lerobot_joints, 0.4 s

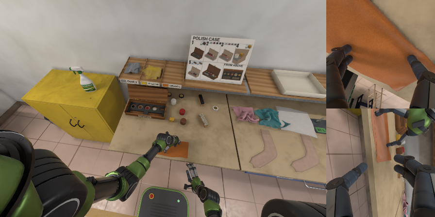R joints -2 -35 94 26 -39 -34, 320 -131 863, 83 39 -41, 44 0 90, 53, tips 0 -35 145, 12 34 147, -12 34 146. L joints -26 6 64 30 -39 132, 472 -6 816, 0 0 -100, 57 -82 0, 112, tips 0 65 146, 12 -64 147, -12 -65 147. Torso joints 814. Base. Camera 103 10 1812, 59 9 -80, 14 -99 0
{"right_j1.pos": -2.5, "right_j2.pos": -35.2, "right_j3.pos": 93.6, "right_j4.pos": 26.4, "right_j5.pos": -39.2, "right_j6.pos": -33.5, "right_grip.pos": 42, "right_thumb_x.pos": 0.0, "right_thumb_y.pos": -35.3, "right_thumb_z.pos": 145.3, "right_index_x.pos": 11.5, "right_index_y.pos": 34.3, "right_index_z.pos": 146.7, "right_middle_x.pos": -11.5, "right_middle_y.pos": 34.4, "right_middle_z.pos": 146.4, "left_j1.pos": -25.6, "left_j2.pos": 6.3, "left_j3.pos": 64.5, "left_j4.pos": 30.4, "left_j5.pos": -38.6, "left_j6.pos": 131.6, "left_grip.pos": 89, "left_thumb_x.pos": 0.0, "left_thumb_y.pos": 64.5, "left_thumb_z.pos": 145.9, "left_index_x.pos": 11.5, "left_index_y.pos": -64.2, "left_index_z.pos": 146.5, "left_middle_x.pos": -11.5, "left_middle_y.pos": -64.9, "left_middle_z.pos": 146.5, "t1.pos": 814.4, "forward.pos": 0.0, "left.pos": 0.0, "turn_left.pos": 0.0}

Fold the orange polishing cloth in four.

{"right_j1.pos": -2.5, "right_j2.pos": -35.2, "right_j3.pos": 93.7, "right_j4.pos": 26.4, "right_j5.pos": -39.3, "right_j6.pos": -33.5, "right_grip.pos": 42, "right_thumb_x.pos": 0.0, "right_thumb_y.pos": -35.4, "right_thumb_z.pos": 145.2, "right_index_x.pos": 11.5, "right_index_y.pos": 34.4, "right_index_z.pos": 146.6, "right_middle_x.pos": -11.5, "right_middle_y.pos": 34.6, "right_middle_z.pos": 146.3, "left_j1.pos": -23.8, "left_j2.pos": 8.4, "left_j3.pos": 61.6, "left_j4.pos": 37.3, "left_j5.pos": -44.3, "left_j6.pos": 117.2, "left_grip.pos": 89, "left_thumb_x.pos": 0.0, "left_thumb_y.pos": 65.5, "left_thumb_z.pos": 144.9, "left_index_x.pos": 11.5, "left_index_y.pos": -64.0, "left_index_z.pos": 146.6, "left_middle_x.pos": -11.5, "left_middle_y.pos": -64.5, "left_middle_z.pos": 146.8, "t1.pos": 814.1, "forward.pos": -0.1, "left.pos": 0.0, "turn_left.pos": 0.0}
